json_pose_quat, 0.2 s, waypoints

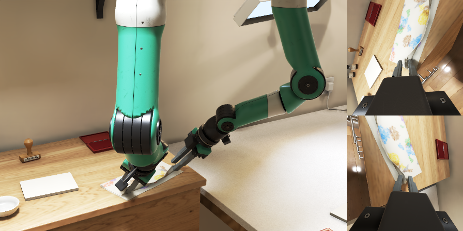R 228 -102 889, 63 19 -75, 75 -39 54, 16. L 215 98 890, 65 -15 -74, -72 -44 -54, 16. Base. Camera -707 773 1518, 69 -64 -34, -68 -74 1
{"right": {"position": [0.228, -0.102, 0.889], "rotation": [0.112, 0.761, 0.543, 0.337], "gripper": 0.016}, "left": {"position": [0.215, 0.098, 0.890], "rotation": [0.124, -0.778, 0.516, -0.336], "gripper": 0.016}, "base": [0.000, 0.000, 0.000]}

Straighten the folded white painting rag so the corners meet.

{"right": {"position": [0.227, -0.103, 0.903], "rotation": [0.074, 0.790, 0.505, 0.339]}, "left": {"position": [0.213, 0.098, 0.903], "rotation": [0.089, -0.810, 0.468, -0.342]}}
